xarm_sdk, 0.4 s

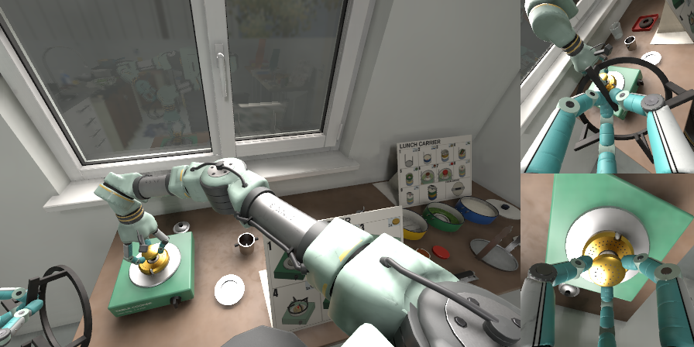R 601 13 137, 0 0 -100, 49 87 0, 42, tips 0 -29 146, 25 14 146, -25 14 146. L 455 186 308, 37 -82 -43, -91 -41 0, 0, tips 0 11 146, 4 -4 145, -6 -4 145. Base. Head -34 35. Camera 99 -47 698, 67 -46 -58, -56 -83 0
right.set_servo_cartesian([601.3, 12.6, 136.7, -179.9, 0.0, 150.8])
right.set_gripper_position(252)
right.move_thumb(0.0, -29.5, 146.1)
right.move_index(25.5, 14.2, 146.4)
right.move_middle(-24.7, 14.0, 146.2)
left.set_servo_cartesian([455.1, 186.4, 308.3, 179.7, -64.4, -65.5])
left.set_gripper_position(1)
left.move_thumb(0.0, 11.4, 145.8)
left.move_index(3.7, -4.3, 144.9)
left.move_middle(-5.8, -4.0, 144.8)
base.move(0.0, 0.0, 0.0)
head.move(-34.3, 35.5)

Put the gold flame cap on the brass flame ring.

right.set_servo_cartesian([602.2, 13.0, 130.3, -179.9, 0.1, 150.8])
right.set_gripper_position(165)
right.move_thumb(0.0, -17.6, 141.8)
right.move_index(7.5, 5.2, 138.4)
right.move_middle(-7.3, 5.2, 139.4)
left.set_servo_cartesian([455.3, 186.7, 308.9, 179.6, -64.4, -65.4])
left.set_gripper_position(187)
left.move_thumb(0.0, -15.3, 128.0)
left.move_index(-24.5, 13.7, 116.5)
left.move_middle(23.4, 13.9, 117.3)
base.move(0.0, -0.1, 0.0)
head.move(-34.2, 35.5)
